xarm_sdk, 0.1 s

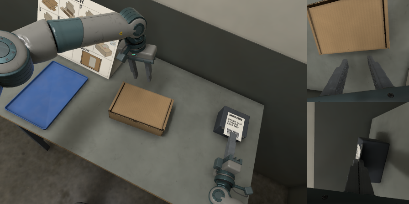R 628 -521 79, 98 -20 -8, -8 1 -100, 0. L 759 -102 148, 3 -22 -98, 12 97 -21, 48. Camera 266 -156 806, 51 -2 -86, 20 -97 14
right.set_servo_cartesian([628.0, -521.2, 78.9, -94.6, -0.1, -101.3])
right.set_gripper_position(0)
left.set_servo_cartesian([758.5, -102.5, 148.5, -167.8, 2.9, 173.3])
left.set_gripper_position(320)

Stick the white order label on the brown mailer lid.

right.set_servo_cartesian([627.6, -521.6, 82.3, -94.6, -0.2, -101.4])
left.set_servo_cartesian([758.6, -102.7, 148.5, -167.8, 2.9, 173.3])
